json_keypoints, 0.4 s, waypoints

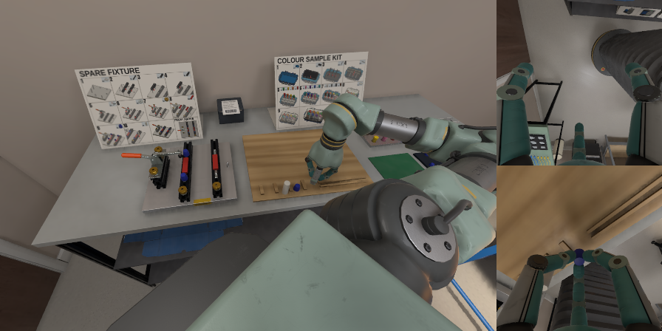R 206 -470 66, 0 0 -100, -97 23 0, 13, tips 0 -14 145, 12 8 146, -13 6 146. L 307 332 324, 0 0 -100, 0 -100 0, 142, tips 0 82 147, 71 -41 147, -71 -41 147. Base. Head -43 49. Camera 80 -54 552, 48 -45 -75, -68 -74 0
{"right": {"points": [205.5, -470.0, 186.0, 221.8, -473.5, 66.0, 190.2, -466.2, 65.9], "thumb": [0.0, -14.3, 145.3], "index": [12.3, 7.5, 145.6], "middle": [-12.5, 6.4, 145.9]}, "left": {"points": [307.0, 332.1, 443.6, 307.1, 251.0, 323.7, 306.7, 413.1, 323.5], "thumb": [0.0, 82.0, 146.6], "index": [71.1, -41.0, 146.5], "middle": [-71.1, -41.0, 146.5]}, "base": [0.0, 0.0, 0.000], "head": [-0.744, 0.851]}

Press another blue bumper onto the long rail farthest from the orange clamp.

{"right": {"points": [210.3, -466.1, 196.8, 219.6, -468.2, 76.8, 200.2, -463.5, 76.8], "thumb": [0.0, -1.8, 138.5], "index": [-3.8, -2.5, 135.6], "middle": [5.7, -3.6, 134.9]}, "left": {"points": [307.1, 332.9, 443.3, 307.3, 251.6, 323.5, 306.9, 413.7, 323.2]}, "head": [-0.736, 0.851]}
